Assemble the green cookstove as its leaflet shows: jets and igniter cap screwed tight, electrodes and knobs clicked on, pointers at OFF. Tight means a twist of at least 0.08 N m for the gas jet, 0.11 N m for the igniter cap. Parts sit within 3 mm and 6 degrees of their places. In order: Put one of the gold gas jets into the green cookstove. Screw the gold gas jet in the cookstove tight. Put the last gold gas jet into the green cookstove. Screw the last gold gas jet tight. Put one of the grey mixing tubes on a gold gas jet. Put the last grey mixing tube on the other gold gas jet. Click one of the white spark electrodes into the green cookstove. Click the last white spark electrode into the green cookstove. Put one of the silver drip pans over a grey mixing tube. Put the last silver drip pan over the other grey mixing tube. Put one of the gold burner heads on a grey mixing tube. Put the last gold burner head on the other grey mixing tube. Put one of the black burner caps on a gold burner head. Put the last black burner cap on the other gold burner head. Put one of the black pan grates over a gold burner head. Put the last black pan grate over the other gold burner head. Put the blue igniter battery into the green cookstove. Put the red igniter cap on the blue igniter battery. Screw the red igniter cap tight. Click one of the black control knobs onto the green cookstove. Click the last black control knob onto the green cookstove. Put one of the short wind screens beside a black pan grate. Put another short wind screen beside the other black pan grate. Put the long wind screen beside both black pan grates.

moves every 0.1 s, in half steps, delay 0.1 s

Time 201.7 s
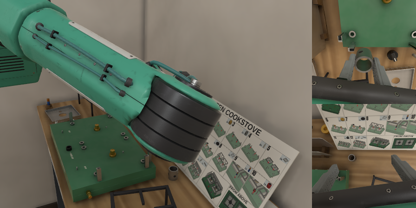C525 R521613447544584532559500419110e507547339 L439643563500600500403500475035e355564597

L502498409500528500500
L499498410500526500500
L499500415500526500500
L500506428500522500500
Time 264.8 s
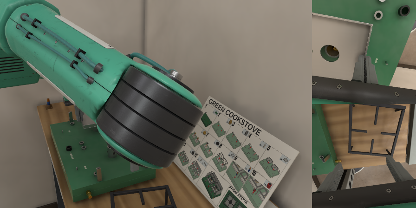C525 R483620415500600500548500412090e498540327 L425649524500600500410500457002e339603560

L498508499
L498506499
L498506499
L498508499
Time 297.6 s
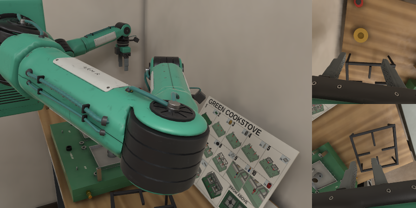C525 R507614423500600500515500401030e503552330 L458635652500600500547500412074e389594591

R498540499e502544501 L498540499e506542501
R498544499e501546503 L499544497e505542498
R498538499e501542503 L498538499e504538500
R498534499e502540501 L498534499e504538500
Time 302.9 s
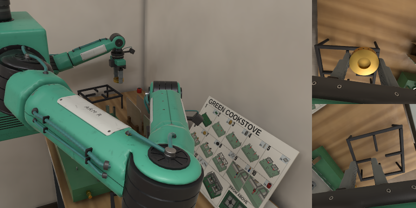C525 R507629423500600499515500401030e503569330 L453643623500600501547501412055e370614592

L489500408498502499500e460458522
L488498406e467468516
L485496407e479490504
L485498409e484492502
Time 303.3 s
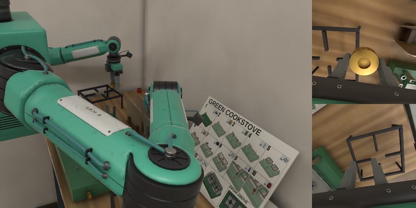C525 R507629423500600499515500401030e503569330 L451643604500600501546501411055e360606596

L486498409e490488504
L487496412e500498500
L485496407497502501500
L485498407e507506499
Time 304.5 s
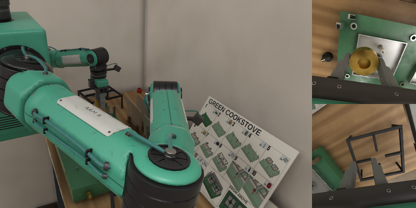C525 R507629423500600499515500401030e503569330 L442641544500600500545500411055e367606597

L486514435e539506495
L491524455e522518490
L494530478
L496528494
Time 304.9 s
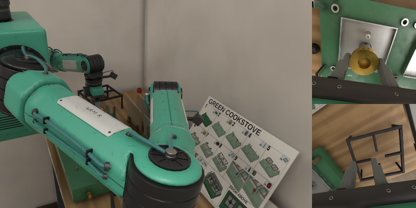C525 R507629423500600500515500401030e503569330 L440646531500600500544500410055e375608596

L497516501
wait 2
L498498499
L498500499
L496504498
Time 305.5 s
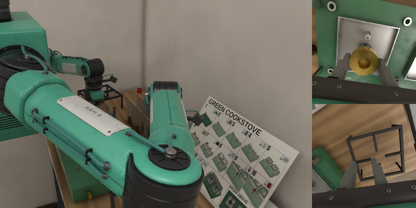C525 R507629423500600500515500401030e503569330 L440649531500600500544500410055e374609595

L496506498
L497506501
L497506501
L498506499
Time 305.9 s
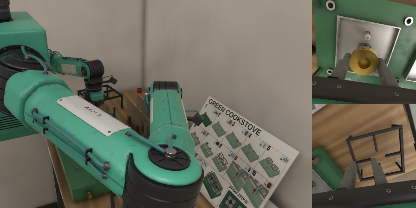C525 R507629423500600500515500401030e503569330 L440650531500600500544500410055e373610595

L498506499
L498504499
L498504499
hold
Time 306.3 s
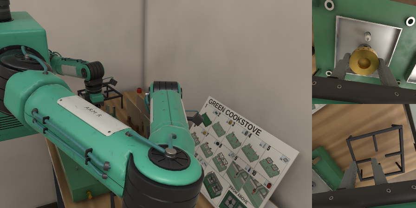C525 R507629423500600500515500401030e503569330 L440652531500600500544500410055e373610594

L498502499
L498502499
L498504499
L497504501
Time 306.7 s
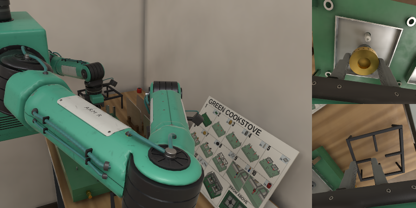C525 R507629423500600500515500401030e503569330 L440653531500600500544500410055e373610594

L497502501
L498502499
L498502499
L498502499
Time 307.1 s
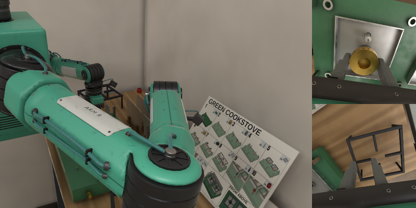C525 R507629423500600500515500401030e503569330 L440654531500600500544500410055e372611594

L498502499
L498504499
L498498499
hold
hold
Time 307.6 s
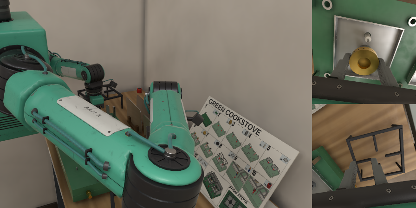C525 R507629423500600500515500401030e503569330 L440654531500600500544500410055e372611594

hold
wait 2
L497498501500500500519
hold
hold
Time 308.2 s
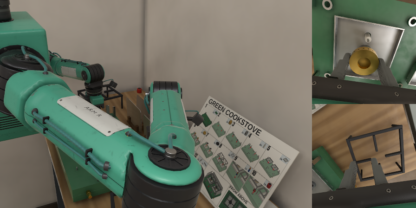C525 R507629423500600500515500401030e503569330 L440654531500600500544500410065e372611594

hold
L500500500
hold
hold
hold
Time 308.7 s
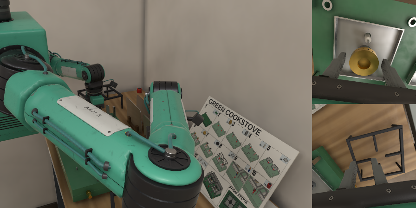C525 R507629423500600500515500401030e503569330 L440654532500600500544500410074e372611594

hold
hold
L497498501
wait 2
L498496499
L498480499
L502462501
L508448501500502500500
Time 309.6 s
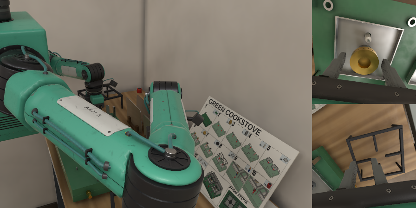C525 R507629423500600500515500401030e503569330 L440653532500600500544500410074e373610594

L517442501500506500500e536472513
L534456501501516498500e548462516
L552474505501526498500e551474507
L563486505499530497500e554490497
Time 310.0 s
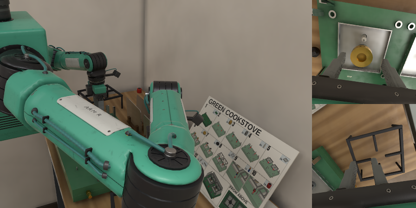C525 R507629423500600500515500401030e503569330 L445642532501600500538500408074e380605597

L568488503500532496500
L567488500502532496500
L567488500502532496500
L568488503500532496500
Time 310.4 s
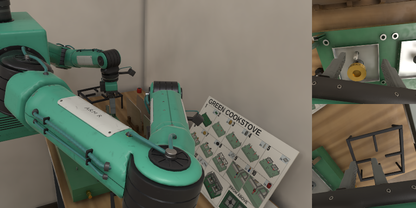C525 R508629423500600500515500401030e503569330 L460639533503600500515500401074e392603595

L568488503500532496500
L566488502500532496500
L567486500502532496500
L565488500502530496500
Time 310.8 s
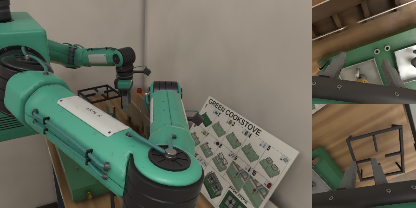C525 R507629423500600500515500401030e503569330 L475637533505600499490499400074e403601593

L566490498500530496500
L568494499499530497500
L572498498499532497500
L571500496498532495500
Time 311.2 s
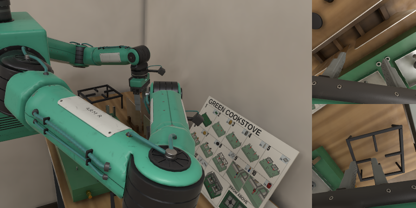C525 R507629423500600500515500401030e503569330 L491635533506600497467500406074e414598589

L568502494498532495500
L570502495497532497500
L570502495499530497500
L572500494500530496500
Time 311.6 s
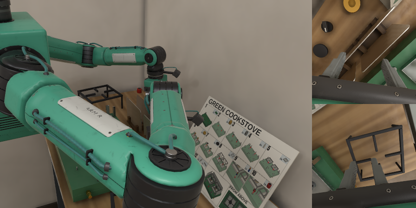C525 R507629423500600500515500401030e503569330 L507636532507600494445499417074e425596583

L572500494498532495500
L570502493497532497500
L568506494499530497500
L563512494500530496500
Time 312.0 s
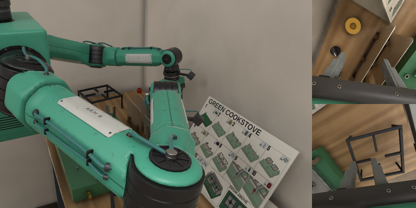C525 R508629422500600500515500401030e503569330 L524636530507599490426499433074e436594575

L555522498498528495500
L541544500499520497500
L528564501
L514568502
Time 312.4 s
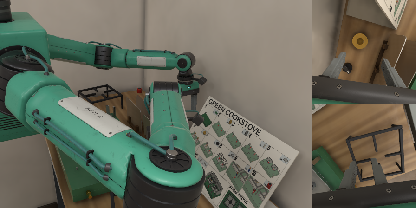C525 R508629422500600500515500401030e503569330 L536642529506599488414499449074e444593566

L504560500
L498548499
L500532500
L497514501
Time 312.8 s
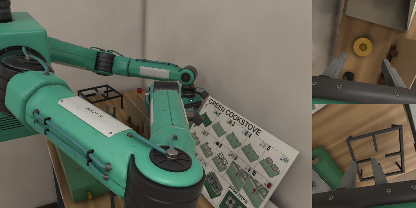C525 R508629423500600500515500401030e503569330 L539656529506599488414499449074e445598561

hold
L497498501
hold
L497500501
L498508499
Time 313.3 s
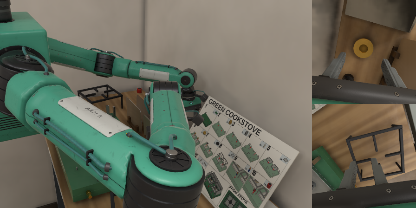C525 R507629422500600500515500401030e503569330 L539658529507599488414500449074e445599560

L498518499
L500530496499500497500
L502538494
L502544494
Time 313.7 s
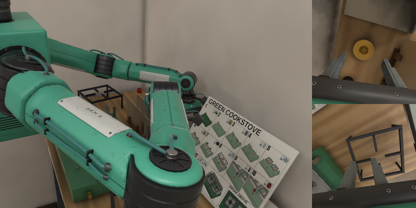C525 R508629422500600500515500401030e503569330 L540662529507599488414500449074e445601559

L502546496
L502546496
L500544496
L499532497
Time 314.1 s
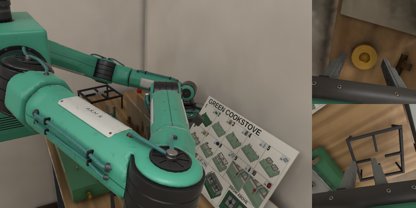C525 R508629422500600500515500401030e503569330 L541673528507599488414500449074e446605554

L497516501
L497506501
hold
hold
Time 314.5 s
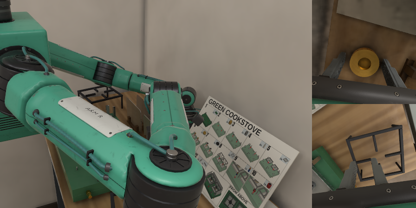C525 R508629422500600500515500401030e503569330 L541678527508599488414500449074e446607552

hold
L497498501500502500460
L497498501500502500460
L497496501500500500460
L497496501501498498490
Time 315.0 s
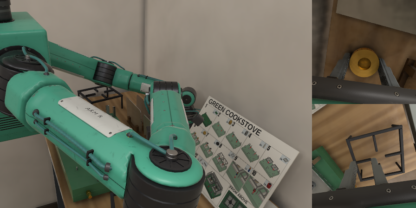C525 R508629422500600500515500401030e503569330 L541678527507599488414500450055e446607552

L498496499501500498490
L496498498500500500490
hold
hold
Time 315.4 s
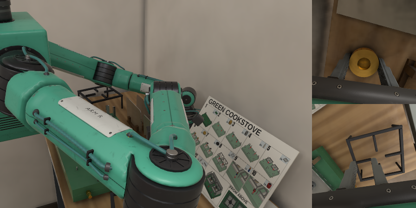C525 R508629423500600500515500401030e503569330 L541678527508599488414501449055e446607552

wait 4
L497496503
hold
hold
hold
L496476500
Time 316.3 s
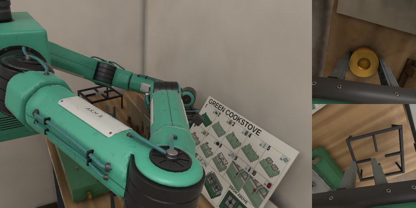C525 R508629422500600500515500401030e503569330 L541678528508599488414500449055e446607552

L496454500
L496438500
L496428500e505468519
L497418503
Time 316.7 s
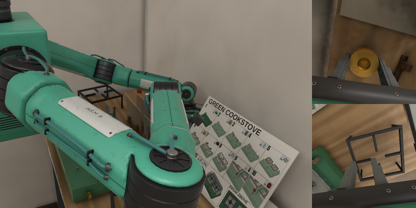C525 R508629422500600500515500401030e503569330 L541670527508599488414501449055e446604555

L496412505
L497410503
L495410502
L486414498
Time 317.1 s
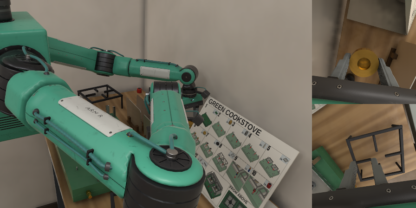C525 R508629423500600500515500401030e503569330 L541652528508599488414501449055e446597560

L475420493500496500500
L461446485500484500500e486486527
L450470479500474500500
L441488470497470501500
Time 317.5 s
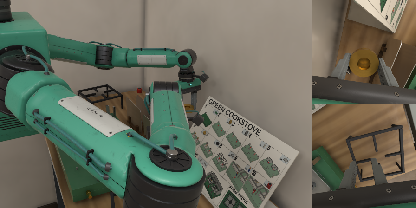C525 R508629422500600500515500401030e503569330 L536636526509599489417501444055e444592566

L434496465497468501500
L432498465500466500500
L431498464499468502500
L432498465499468502500
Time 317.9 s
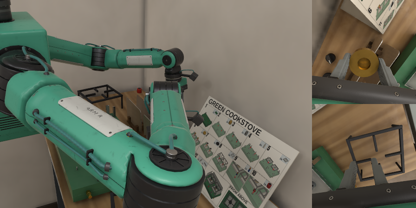C525 R508629423500600500515500401030e503569330 L522634519512599491433501426055e437596572

L434500465499468502500
L434500465500468500500
L432500465500468500500
L430500461499468502500e485520500
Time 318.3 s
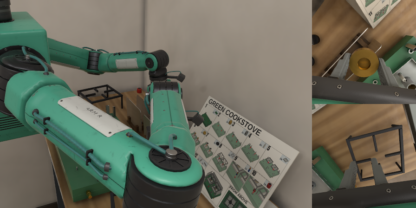C525 R508629422500600500515500401030e503569330 L508634511513599494453501412055e432602574

L426502460499468502500e487518499
L427506458500468500500e492504503
L429508457500468500500e498498504
L429506457500468500500e505490504
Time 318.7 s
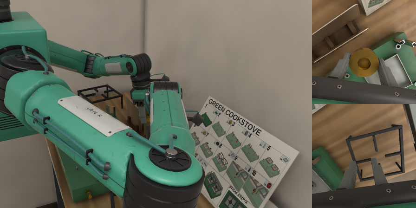C525 R507629422500600500515500401030e503569330 L493635502514599497476501403055e429605574

L429506457497468501500e511480505
L429506457497468501500e513480499
L429508457499468502500e517486492
L430510459500468500500e522482490
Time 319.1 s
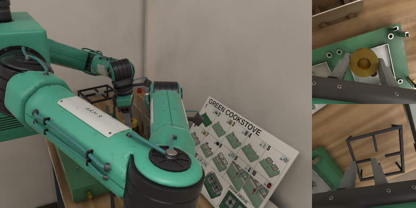C525 R508629422500600500515500401030e503569330 L478637493515599501501500400055e431602575

L435514464500470500500e524480490
L455528474499480502500e513496490
L475542487499490502500e497516492
L488542497
